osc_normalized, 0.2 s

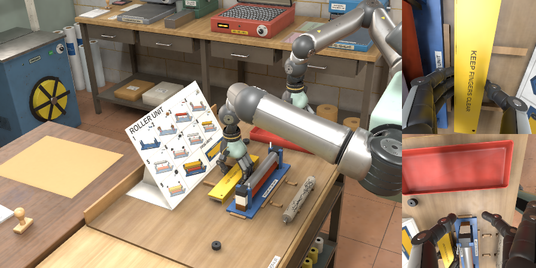R 468 -241 991, 0 0 -100, -100 -1 0, 48, tips 0 -33 145, 23 102 130, 0 32 147, -23 103 129. L 583 2 893, -6 0 -100, 100 0 -6, 48, tips 0 34 144, 23 -32 147, 0 -32 147, -23 -32 147. Base. Camera -54 1201 1825, 47 -73 -49, -86 -51 -5

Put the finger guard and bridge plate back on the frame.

[0.000, 0.000, 0.000, 0.000, 0.000, 0.000, 0.24, 0.000, 0.000, 0.000, 0.000, 0.000, 0.000, 0.000, 0.000, 0.000, 0.000, 0.000, 0.000, 0.003, 0.000, 0.087, 0.000, 0.000, 0.000, 0.47, 0.000, 0.000, 0.000, 0.000, 0.000, 0.000, 0.000, 0.000, 0.000, 0.000, 0.000, 0.000, 0.000, 0.000, 0.000]
